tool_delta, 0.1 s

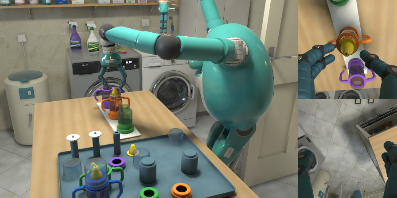R 88 243 1733, 0 100 0, -7 0 -100, 126, tips 0 -75 146, 12 74 147, -12 74 147. L -157 413 1201, 7 100 -1, -99 7 -10, 46, tips 0 32 146, 12 -31 147, -12 -31 147. Base. Camera 580, 0 37 93, 100 0 0

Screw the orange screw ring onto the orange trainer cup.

R500500500 L530490505500500496523t500511500i500489500m500489500 B500500500
